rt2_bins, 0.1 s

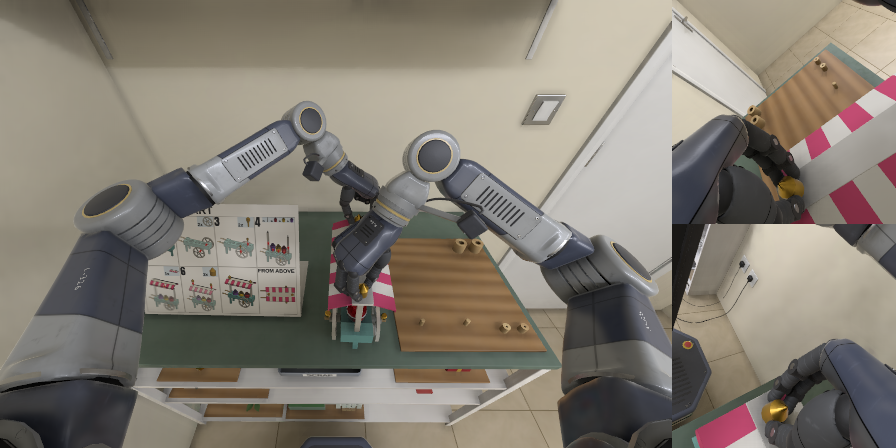R 351 -44 252, 0 1 -100, -56 83 1, 11, tips 14 31 124, 24 59 126, 6 56 125, -10 43 56, -22 42 51. L 535 -54 254, 0 0 -100, 5 100 0, 14, tips 16 -30 124, 24 -59 126, 6 -59 125, -10 -42 56, -22 -42 51. Base. Head 0 41. Camera 118 -1 607, 75 0 -66, 0 -100 0

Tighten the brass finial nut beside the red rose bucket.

0 129 128 128 128 128 128 255 128 128 128 128 128 128 128 128 128 128 128 128 128 128 128 129 129 127 128 128 128 254 127 127 127 128 128 128 128 128 128 128 128 128 128 128 128 128 128 128 128 128
